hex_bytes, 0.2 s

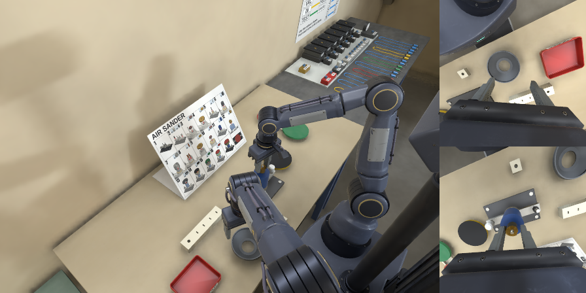R 149 811 683, 0 100 1, -80 0 -59, 33. L 59 819 436, 0 100 0, -93 0 -38, 77. Base. Camera 969, -1 72 70, 100 1 0

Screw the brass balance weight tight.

80B7F58098007FA248B318008008008008008004C5800800800
